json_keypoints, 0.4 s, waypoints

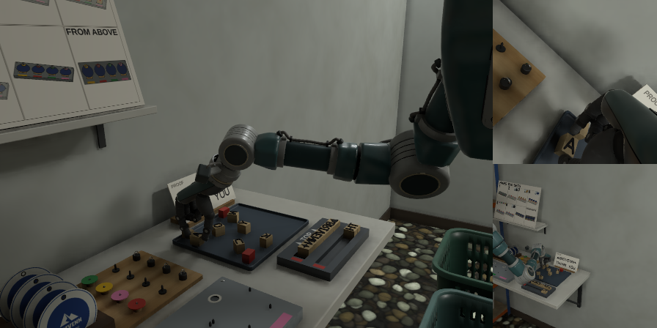R 573 -218 31, 0 0 -100, 100 4 0, 16, tips 15 25 124, 15 69 126, 6 43 74, -10 41 66, -22 39 60. Base. Camera 87 390 412, 49 -83 -29, -87 -50 -3
{"arm": {"points": [573.2, -217.8, 151.4, 555.1, -218.6, 31.5, 591.1, -217.1, 31.4], "thumb": [15.2, 25.1, 124.4], "index": [15.3, 68.8, 125.7], "middle": [6.4, 43.3, 74.0], "ring": [-10.3, 40.7, 65.5], "little": [-21.6, 38.7, 59.8]}, "base": [0.0, 0.0, 0.000]}

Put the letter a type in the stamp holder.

{"arm": {"points": [573.8, -218.3, 149.6, 558.4, -219.0, 29.6, 588.9, -217.7, 29.5], "thumb": [15.2, 29.1, 124.4], "index": [15.3, 63.8, 125.7], "middle": [6.3, 43.3, 73.6], "ring": [-10.3, 40.6, 64.7], "little": [-21.3, 38.6, 59.8]}, "base": [-0.1, 0.1, 0.000]}
